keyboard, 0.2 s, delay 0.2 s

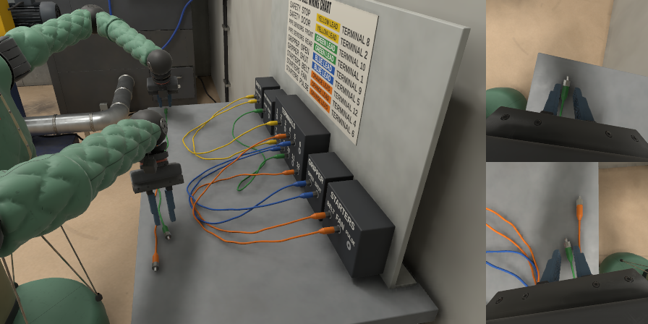R -181 555 689, 16 91 -39, -92 0 -39, 25. L -308 559 1410, -7 91 42, 99 0 17, 25. Base. Camera 600, 0 51 86, 100 0 0

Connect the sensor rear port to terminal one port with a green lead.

R> f9 L> a1 f7
